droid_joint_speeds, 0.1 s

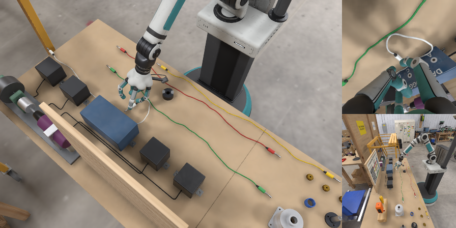R joints 6 25 112 -4 21 9, 640 -71 58, 37 -7 -93, 91 -18 37, 68, tips 0 28 100, 16 -5 147, 32 44 151, -26 35 146, -15 -5 146. Torso joints 673. Base. Camera 1014 408 1008, -38 -29 -88, -63 78 1

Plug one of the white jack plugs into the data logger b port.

[-0.01, 0.24, -0.11, -0.22, -0.15, 0.32, 0.59, 0.000, 0.000, 0.000, 0.000, 0.000, 0.000, -0.015, -0.008, -0.002, 0.000, 0.000, 0.000, 0.000, 0.000, 0.000, 0.000, 0.000, 0.000, 0.00]
